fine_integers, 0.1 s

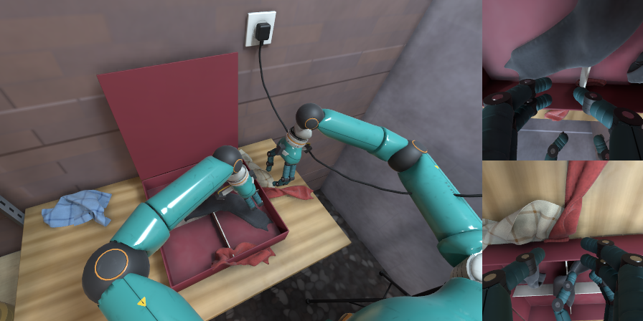R 580 -66 843, 1 25 -97, -100 2 -1, 43, tips 0 -31 146, 12 30 146, -12 30 146. L 546 28 814, -1 -40 -91, 100 -1 -1, 26, tips 0 22 146, 12 -21 146, -12 -20 146. Base. Camera 224 278 1447, 56 -34 -75, -43 -90 8
58021,-6622,84296,-20656,20986,2536,4324,0,-3059,14568,1152,2974,14647,-1152,2976,14641,54553,2753,81423,20032,19898,-4337,2575,0,2211,14551,1151,-2105,14646,-1152,-2041,14628,0,0,0

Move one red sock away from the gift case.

57328,-7480,83940,-20690,21011,2597,4318,0,-3022,14563,1151,2964,14643,-1151,2966,14637,55919,2847,81085,19997,19891,-4271,2550,0,2153,14531,1151,-2071,14637,-1152,-2053,14623,1,-1,0
